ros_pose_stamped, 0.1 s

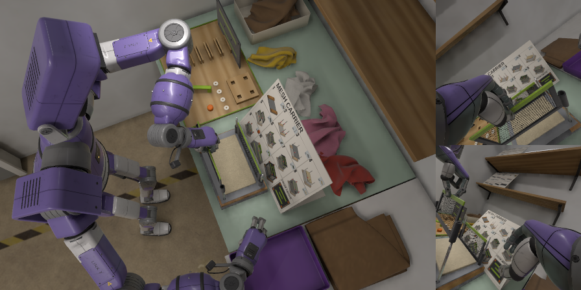R 516 -261 235, 14 53 -84, 60 63 50, 34, tips 15 23 124, 24 71 125, 6 71 125, -10 40 66. L 399 -6 299, 5 2 -100, -97 -25 -5, 0, tips 15 -40 124, 23 -54 125, 7 -53 125, -10 -43 55. Base. Camera 454 -413 1414, -2 35 -94, 100 -8 -5
right_pose: {position: {x: 0.5164, y: -0.2605, z: 0.2351}, orientation: {x: -0.324, y: -0.902, z: -0.285, w: 0.024}}
right_gripper: {position: 0.0336}
right_thumb: {thumb_x: 0.0152, thumb_y: 0.0226, thumb_z: 0.1240}
right_index: {index_x: 0.0236, index_y: 0.0710, index_z: 0.1253}
right_middle: {middle_x: 0.0061, middle_y: 0.0714, middle_z: 0.1253}
right_ring: {ring_x: -0.0101, ring_y: 0.0403, ring_z: 0.0659}
left_pose: {position: {x: 0.3989, y: -0.0057, z: 0.2987}, orientation: {x: -0.792, y: 0.610, z: -0.014, w: 0.022}}
left_gripper: {position: 0.0000}
left_thumb: {thumb_x: 0.0153, thumb_y: -0.0402, thumb_z: 0.1237}
left_index: {index_x: 0.0228, index_y: -0.0538, index_z: 0.1249}
left_middle: {middle_x: 0.0067, middle_y: -0.0534, middle_z: 0.1248}
left_ring: {ring_x: -0.0100, ring_y: -0.0431, ring_z: 0.0554}
base: {forward: 0.0000, left: 0.0000, turn_left: 0.000}

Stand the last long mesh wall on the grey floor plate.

right_pose: {position: {x: 0.5164, y: -0.2604, z: 0.2351}, orientation: {x: -0.324, y: -0.902, z: -0.285, w: 0.024}}
right_gripper: {position: 0.0337}
right_thumb: {thumb_x: 0.0153, thumb_y: 0.0217, thumb_z: 0.1242}
right_index: {index_x: 0.0237, index_y: 0.0707, index_z: 0.1253}
right_middle: {middle_x: 0.0063, middle_y: 0.0709, middle_z: 0.1253}
right_ring: {ring_x: -0.0101, ring_y: 0.0400, ring_z: 0.0662}
left_pose: {position: {x: 0.3988, y: -0.0058, z: 0.2918}, orientation: {x: -0.792, y: 0.610, z: -0.014, w: 0.022}}
left_thumb: {thumb_x: 0.0214, thumb_y: -0.0806, thumb_z: 0.0989}
left_index: {index_x: 0.0188, index_y: -0.0326, index_z: 0.1139}
left_middle: {middle_x: 0.0044, middle_y: -0.0327, middle_z: 0.1118}
left_ring: {ring_x: -0.0100, ring_y: -0.0432, ring_z: 0.0554}
base: {forward: -0.0002, left: 0.0000, turn_left: 0.000}
